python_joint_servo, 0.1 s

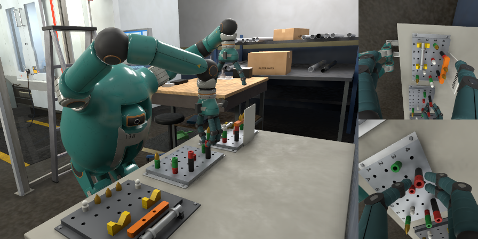R joints 139 43 -107 91 119 -71 89, 506 -31 79, 1 -1 -100, 92 -38 1, 22, tips 0 -20 145, 12 19 147, -12 19 147. L joints 137 97 -86 109 -63 104 43, 417 333 226, 0 0 -100, 100 -1 0, 126, tips 0 75 145, 12 -74 147, -12 -74 147. Torso joints 406. Base. Camera 908 -757 390, -56 78 -27, 82 57 -4
right.servo_j([2.423, 0.757, -1.869, 1.588, 2.079, -1.240, 1.546])
right.gripper.move(0.022)
right.move_thumb(0.000, -0.020, 0.145)
right.move_index(0.012, 0.019, 0.147)
right.move_middle(-0.012, 0.019, 0.147)
left.servo_j([2.393, 1.693, -1.496, 1.905, -1.104, 1.820, 0.752])
left.gripper.move(0.126)
left.move_thumb(0.000, 0.075, 0.145)
left.move_index(0.012, -0.074, 0.147)
left.move_middle(-0.012, -0.074, 0.147)
torso.move(0.406)
base.move(0.000, 0.000, 0.000)

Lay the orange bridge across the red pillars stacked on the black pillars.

right.servo_j([2.436, 0.771, -1.856, 1.587, 2.089, -1.264, 1.534])
right.move_index(0.012, 0.020, 0.146)
left.servo_j([2.394, 1.693, -1.495, 1.906, -1.103, 1.820, 0.753])
